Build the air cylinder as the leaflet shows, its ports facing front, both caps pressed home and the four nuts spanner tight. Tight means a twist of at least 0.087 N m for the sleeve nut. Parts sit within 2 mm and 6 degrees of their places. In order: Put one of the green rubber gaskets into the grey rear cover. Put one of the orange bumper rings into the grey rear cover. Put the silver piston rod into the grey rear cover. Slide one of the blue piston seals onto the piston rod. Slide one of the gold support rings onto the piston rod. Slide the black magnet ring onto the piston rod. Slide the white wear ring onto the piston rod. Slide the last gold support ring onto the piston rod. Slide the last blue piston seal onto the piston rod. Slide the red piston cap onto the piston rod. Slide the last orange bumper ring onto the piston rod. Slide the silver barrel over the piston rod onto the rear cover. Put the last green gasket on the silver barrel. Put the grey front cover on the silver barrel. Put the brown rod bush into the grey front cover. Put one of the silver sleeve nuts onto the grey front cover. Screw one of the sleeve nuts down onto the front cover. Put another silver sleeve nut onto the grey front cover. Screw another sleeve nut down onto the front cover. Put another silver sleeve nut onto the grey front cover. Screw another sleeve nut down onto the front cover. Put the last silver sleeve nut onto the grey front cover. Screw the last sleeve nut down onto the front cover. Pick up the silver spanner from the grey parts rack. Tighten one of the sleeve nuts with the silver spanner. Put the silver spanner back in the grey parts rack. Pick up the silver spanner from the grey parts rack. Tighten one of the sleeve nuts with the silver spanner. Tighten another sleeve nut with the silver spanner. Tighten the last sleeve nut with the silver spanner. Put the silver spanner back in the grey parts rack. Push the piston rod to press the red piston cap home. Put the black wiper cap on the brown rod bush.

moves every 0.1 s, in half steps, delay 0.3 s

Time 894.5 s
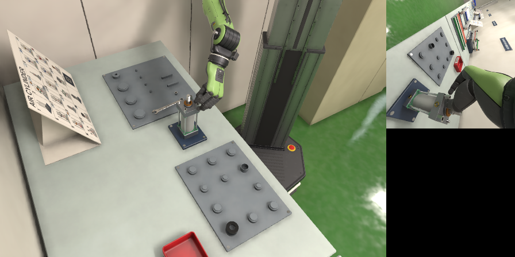C551 R509682420439578491528511405004t515533624i516561625m506544574r490540566e521631519

Rm500500497r500500497
Rm500500497r500500497
R501500499500504497500m500500497r500500497
R501498499500510494500i501492498m500500497r500500497
R499498499498518490500m500500497r500501497
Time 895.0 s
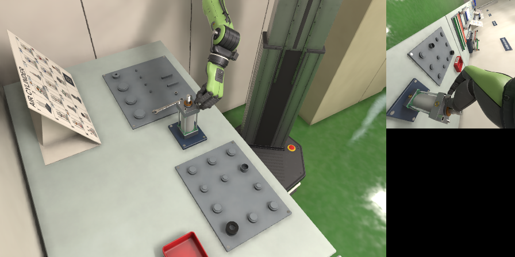C551 R508682420439578490528511405000t516536623i516558624m506544571r490540563e521631519

R500498497498524487500m500500497r500501497
R500498497498528485500
R499498499498530485500t501510497i501491497m500500497r500501498
R497498497496530483500
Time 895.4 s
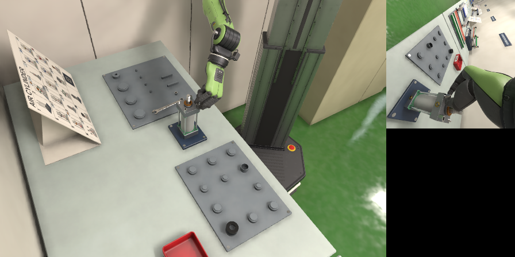C551 R508682420441581494522509403000t515537623i516558624m506544567r490540559e521632518

R497498497496530486500
R497498497496530486500t501510497m500501499r500501499
R497500497496532486500
R497500497496532486500
